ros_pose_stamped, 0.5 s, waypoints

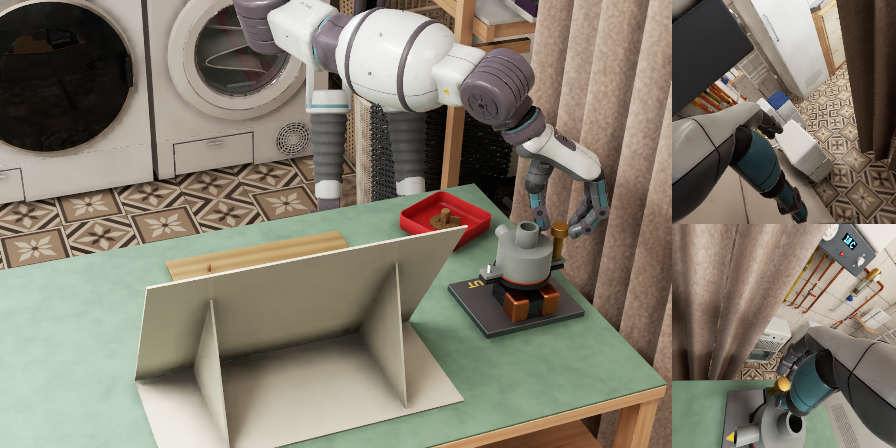R 850 156 144, 1 0 -100, 26 97 0, 26, tips 20 35 153, 34 82 155, 9 81 154. L 572 775 198, 0 0 -100, -100 0 0, 119, tips 21 13 152, 30 -130 154, 6 -130 154. Camera 2231 -368 1035, -84 11 -53, 12 99 2
right_pose: {position: {x: 0.8498, y: 0.1556, z: 0.1437}, orientation: {x: 0.131, y: 0.991, z: 0.000, w: 0.003}}
right_gripper: {position: 0.0264}
right_thumb: {thumb_x: 0.0203, thumb_y: 0.0347, thumb_z: 0.1533}
right_index: {index_x: 0.0336, index_y: 0.0818, index_z: 0.1550}
right_middle: {middle_x: 0.0086, middle_y: 0.0811, middle_z: 0.1539}
left_pose: {position: {x: 0.5716, y: 0.7752, z: 0.1984}, orientation: {x: -0.707, y: 0.707, z: 0.001, w: 0.000}}
left_gripper: {position: 0.1190}
left_thumb: {thumb_x: 0.0214, thumb_y: 0.0135, thumb_z: 0.1519}
left_index: {index_x: 0.0300, index_y: -0.1296, index_z: 0.1536}
left_middle: {middle_x: 0.0058, middle_y: -0.1301, middle_z: 0.1545}

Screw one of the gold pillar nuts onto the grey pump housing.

right_pose: {position: {x: 0.8512, y: 0.1565, z: 0.1399}, orientation: {x: 0.041, y: 0.999, z: 0.001, w: 0.001}}
right_gripper: {position: 0.0058}
right_thumb: {thumb_x: 0.0221, thumb_y: 0.0435, thumb_z: 0.1526}
right_index: {index_x: 0.0328, index_y: 0.0740, index_z: 0.1543}
right_middle: {middle_x: 0.0086, middle_y: 0.0771, middle_z: 0.1549}
left_pose: {position: {x: 0.5723, y: 0.7756, z: 0.1988}, orientation: {x: -0.707, y: 0.707, z: 0.000, w: 0.000}}
